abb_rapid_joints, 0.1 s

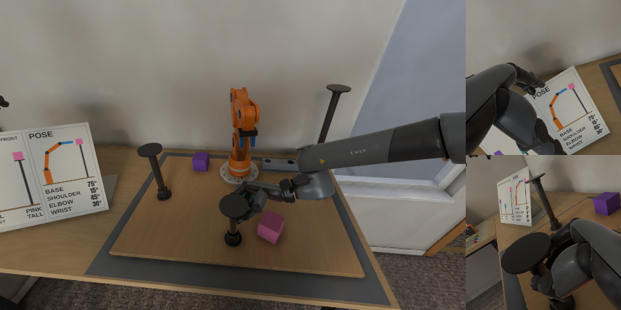R joints 109 61 -124 104 -148 -39 -52, 448 -2 111, -57 67 -49, 75 66 2, 17, tips 17 28 123, 25 63 125, 6 62 124, -13 42 57. L joints 0 101 31 90 97 -83 24, 506 543 364, 4 -17 -99, -96 -26 0, 96, tips 17 13 122, 29 -106 123, 6 -107 125, -13 -40 67. Torso joints 577. Base. Head 1 36. Camera 138 1 529, 81 1 -59, 1 -100 0
T_ROB_R: MoveAbsJ [108.5,61.2,-124.5,104.1,-148.5,-39.0,-51.6], vmax, fine, tool0;
T_ROB_R: g_MoveTo 17.4;
T_ROB_R: Set_thumb [16.8,28.3,123.0];
T_ROB_R: Set_index [24.9,62.8,124.8];
T_ROB_R: Set_middle [5.6,61.6,124.1];
T_ROB_R: Set_ring [-13.5,41.7,56.8];
T_ROB_L: MoveAbsJ [-0.2,100.5,31.2,90.0,96.9,-82.7,23.6], vmax, fine, tool0;
T_ROB_L: g_MoveTo 96.0;
T_ROB_L: Set_thumb [16.8,12.9,121.9];
T_ROB_L: Set_index [29.1,-106.0,123.5];
T_ROB_L: Set_middle [5.6,-106.9,124.6];
T_ROB_L: Set_ring [-13.1,-40.0,67.0];
Set_torso [576.7];
Set_base [0.0,0.0,0.0];
Set_head [0.6,36.3];

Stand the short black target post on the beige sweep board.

T_ROB_R: MoveAbsJ [108.1,60.8,-124.5,103.8,-148.5,-38.8,-51.9], vmax, fine, tool0;
T_ROB_R: g_MoveTo 2.9;
T_ROB_R: Set_thumb [18.9,45.3,118.2];
T_ROB_R: Set_index [23.9,53.0,121.8];
T_ROB_R: Set_middle [5.6,54.1,121.1];
T_ROB_R: Set_ring [-13.3,41.8,56.7];
T_ROB_L: MoveAbsJ [-0.2,100.6,31.1,89.9,96.9,-82.7,23.6], vmax, fine, tool0;
T_ROB_L: Set_thumb [16.8,12.6,122.0];
T_ROB_L: Set_ring [-12.9,-40.2,67.1];
Set_head [0.7,36.2];
